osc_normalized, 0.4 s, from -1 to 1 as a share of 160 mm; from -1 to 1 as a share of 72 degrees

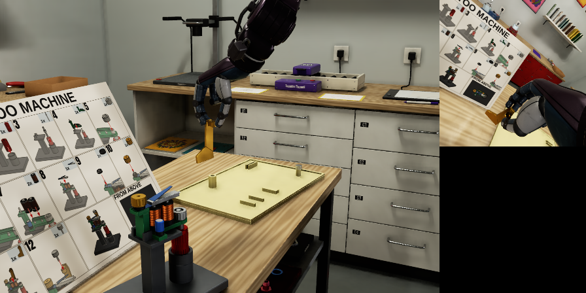R 530 -171 215, 7 1 -100, 76 -64 5, 17, tips 13 24 104, 20 53 105, 5 55 105, -9 35 49, -18 34 44. Base. Camera 551 677 402, -4 -96 -27, -100 4 0

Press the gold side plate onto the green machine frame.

[0.194, 0.541, 0.032, 0.011, -0.005, -0.010, 0.95, 0.000, 0.000, 0.000, 0.000, 0.000, 0.000, 0.000, 0.000, 0.000, 0.000, 0.000, 0.000, 0.000, 0.000, 0.000, 0.000, 0.000, 0.000]
